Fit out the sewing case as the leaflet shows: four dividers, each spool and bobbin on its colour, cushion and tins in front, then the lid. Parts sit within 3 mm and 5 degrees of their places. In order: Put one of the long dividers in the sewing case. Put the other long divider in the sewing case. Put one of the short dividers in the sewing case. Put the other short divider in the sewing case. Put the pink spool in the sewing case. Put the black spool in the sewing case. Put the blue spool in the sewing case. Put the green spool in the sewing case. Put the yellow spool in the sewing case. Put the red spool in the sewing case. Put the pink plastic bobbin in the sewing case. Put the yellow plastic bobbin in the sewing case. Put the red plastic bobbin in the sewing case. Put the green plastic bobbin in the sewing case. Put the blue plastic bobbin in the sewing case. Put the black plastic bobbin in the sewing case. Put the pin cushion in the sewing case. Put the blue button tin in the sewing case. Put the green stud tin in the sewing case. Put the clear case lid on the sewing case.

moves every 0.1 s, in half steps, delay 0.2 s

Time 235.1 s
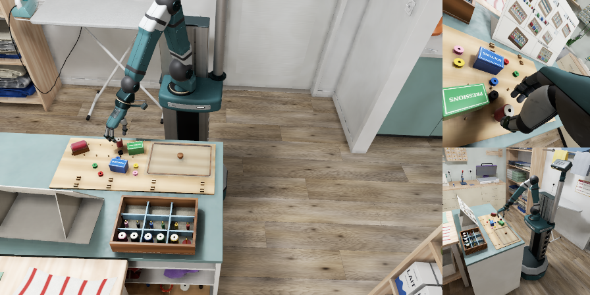C547 R404766507500600500436500423040t515520624i521574626m504575626e456646576

R500514500
R500506500
hold
hold
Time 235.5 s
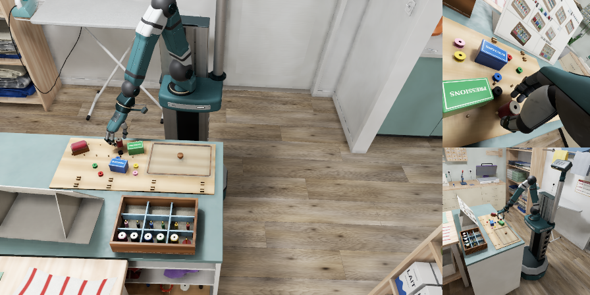C547 R403770507500600500436500423040t515520624i521574626m504575626e453647573

hold
R499500501
Rt500506500i500492500m500494500
hold
Ri500492500m500494500
Rt500505500i500492499m500494499
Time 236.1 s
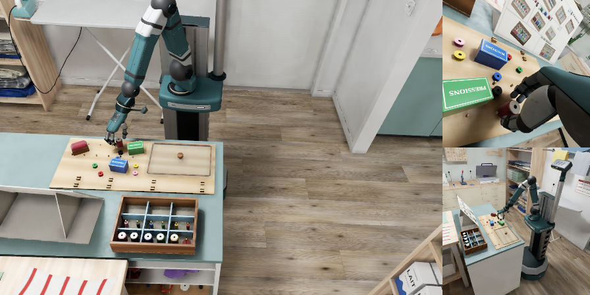C547 R403770507500600500436500423031t515523625i521569626m504571626e453647573

Rt500504500i500492499m500494499
Rt500505500i500493500m500494500
Rt501500500i499499500m500495500
Rt501504499i499497499m500500499
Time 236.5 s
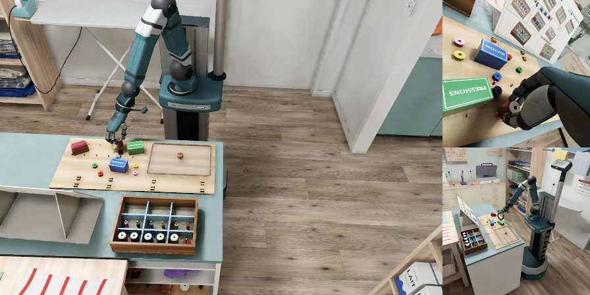C547 R403769507500600500436500423022t515526625i522562626m504564625e453647573

Rt501508498i499495498m500500499
Rt501513497i500492498m500499499
Ri500492497
Rt501512497i500491497m500496499
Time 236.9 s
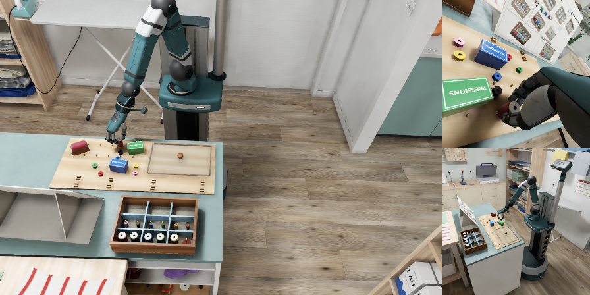C547 R403770507500600500436500423021t515527625i521562626m504564625e453647573

hold
R499498499
R499490499
R500480500
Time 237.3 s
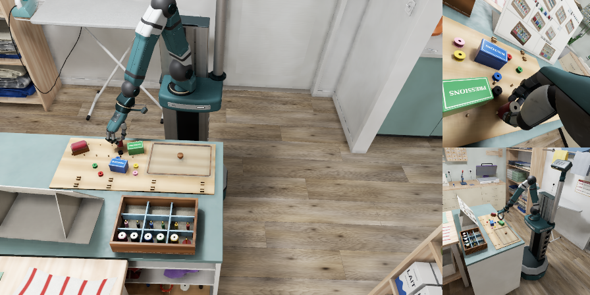C547 R403769507500600500436500423020t515528624i522562626m504564625e453647573

R500466500
R500454500
R501444499
R504442493500498500500
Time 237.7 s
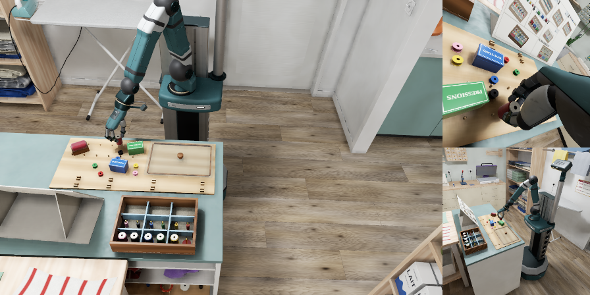C547 R403763507500600500436500423020t515528624i522562626m504564625e457646578

R514452477500492500500
R527466459500486500500
R541484442501482499500
R551492430501478499500
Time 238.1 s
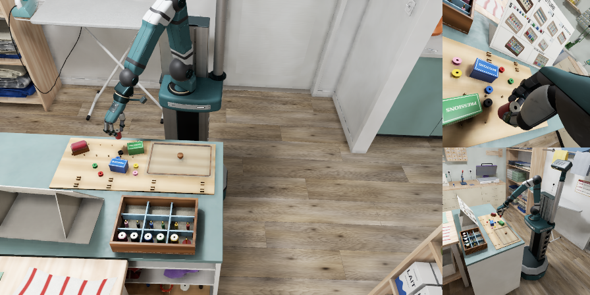C547 R406753503499600500440500420020t515528624i522562626m504564625e462645583

R557498418500476500500
R563500413499476499500
R567502408499476499500
R568504407499476499500
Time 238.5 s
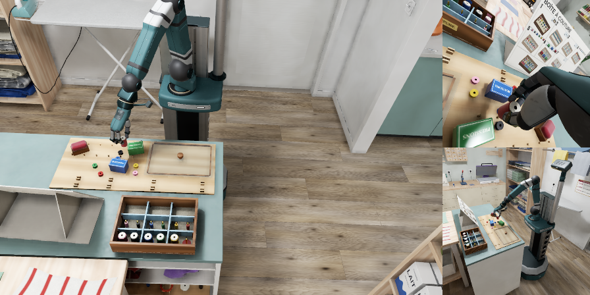C547 R416752488500600501454500411020t515528624i522562626m504564625e459646576

R568500407499478499500
R568496407499480499500
R568498407497480500500
R567502408497480500500
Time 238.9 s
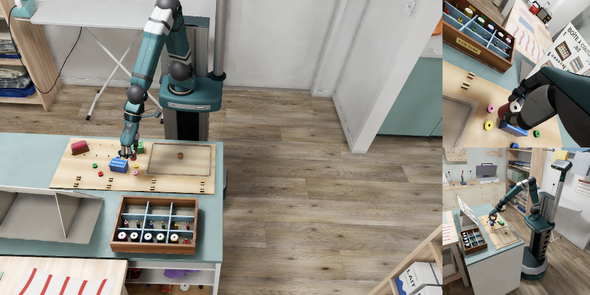C547 R429752469500600501468501405020t515528624i522562626m504564625e458648565

R567504411499482499500
R568502413499484499500
R567500408499484499500
R566498404499484499500
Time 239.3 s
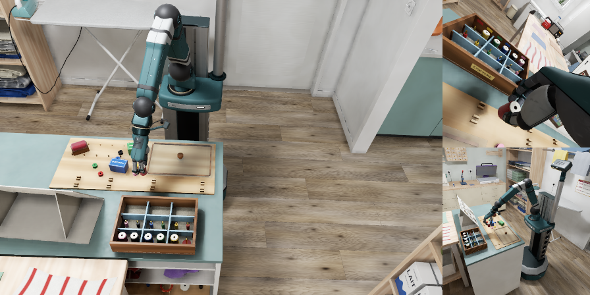C547 R442752451500600501481501402020t515528624i522562626m504564625e459652553

R564500406499486499500
R566500410497486500500
R568500413497488500500
R571500413499488499500
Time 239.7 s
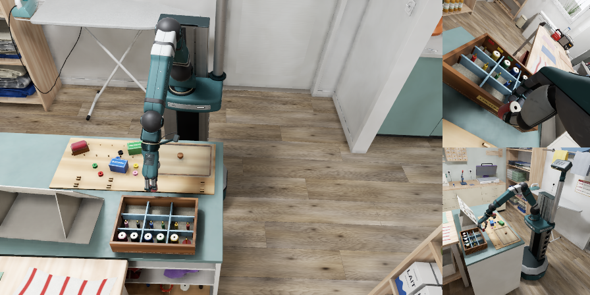C547 R455752432500600501491501400020t515528624i522561626m504564625e461660540

R568502413499488499500
R564502411497490500500
R561502411497490500500
R561500411499490499500
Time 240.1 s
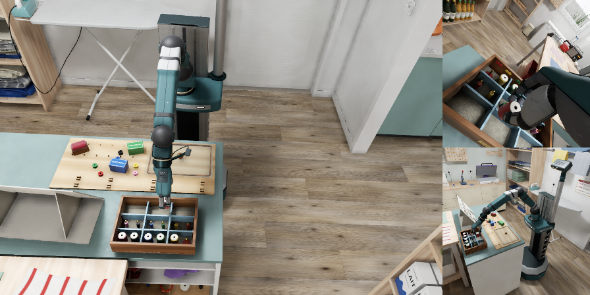C547 R469752414500600501500501400020t515528624i522561626m504564625e465671526

R556500417499492499500
R549502427497494500500
R539508442497494500500
R531516458
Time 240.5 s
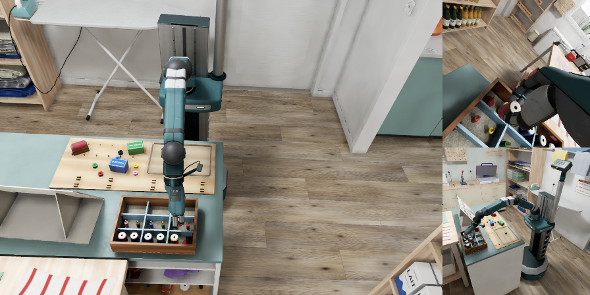C547 R480752397500600501506501400020t515528624i522561626m504564625e470689513

R521526476499498499500
R511532489
R506528497
R501520501t500511498m500495498
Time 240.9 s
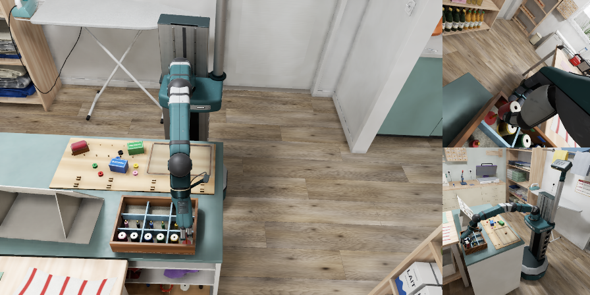C547 R485757391500600500508500400020t515528624i522561626m504564625e472701508

R500510500
hold
hold
hold
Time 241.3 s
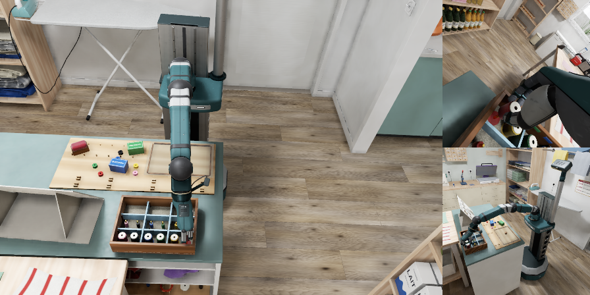C547 R485760391500600500508500400020t514527625i522561625m504564625e472701508

R499502504
R500504506
R500506506
R500506503
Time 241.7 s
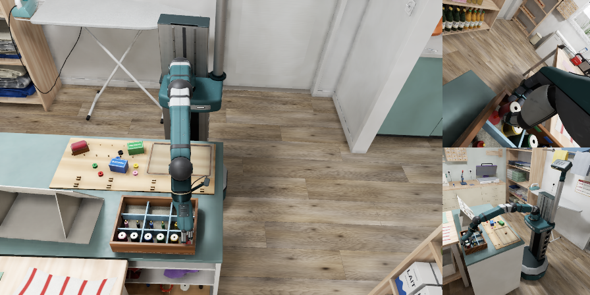C547 R485760392500600500507500400020t514527625i522561625m504564625e472700508

R500510500t502512497i499493498
R499516501
R499518501
R499514501
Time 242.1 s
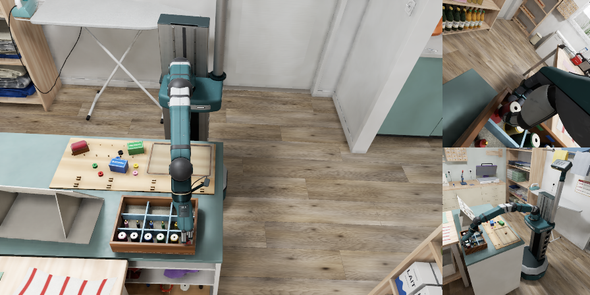C547 R485762392500600500508500400020t514528625i522561626m504564625e472700508

R500508500
hold
hold
hold
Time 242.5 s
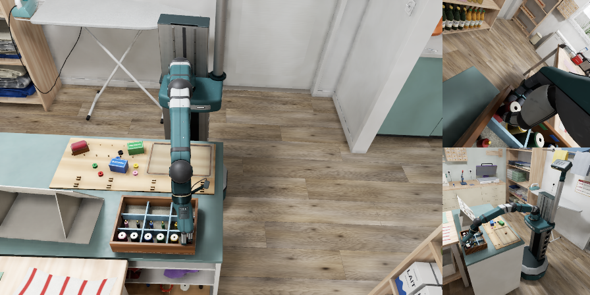C547 R485764392500600500508500400020t514528625i522561626m504564625e472700508

Rt501506499i499496499m500498499
Rt500499500i500499500m500499500
Rt500498500i500502500m500502500
Rt500496500i500504500m500504500
Ri500504500m500504500
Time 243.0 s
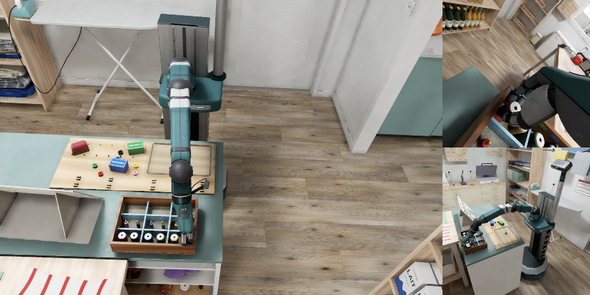C547 R485764392500600500508500400022t514526625i521562626m504564625e472700508

R499500501
Rm500503501
hold
Rm500503501
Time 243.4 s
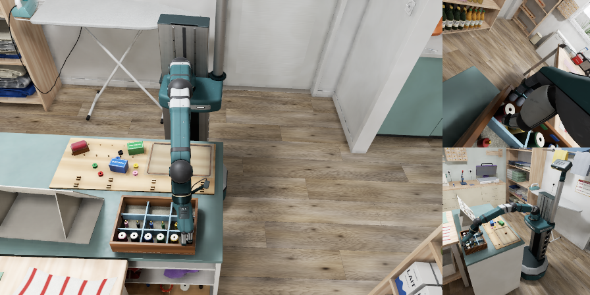C547 R485764392500600500508500400028t514523625i521566626m504567625e472700508

Rm500503500
Rm500504500
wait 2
R500492500
R500484500
R500476500i500503500m500500501
R499472501t500501500i500502500m500498501
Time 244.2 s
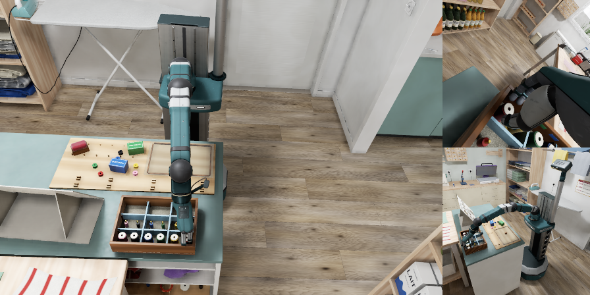C547 R485763392500600500507500400030t514523625i521566626m504571625e472699509

R494476508t501502499m500497500
R486486520m500498500
R473492535500504500500
R460498551500506500500m500501500
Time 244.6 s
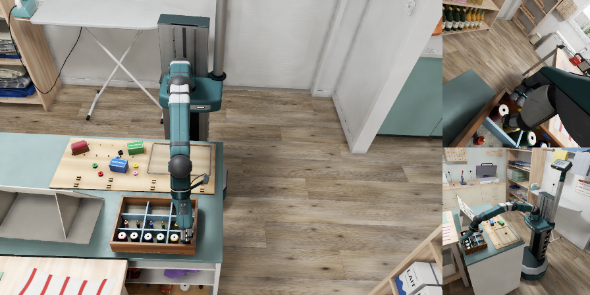C547 R484758394500600500507500400028t515525624i521568626m504568625e471695511

R447498566500506500500m500501500
R440498576501508501500i500501500
R437498582503510500500
R439498583503510500500t500499501
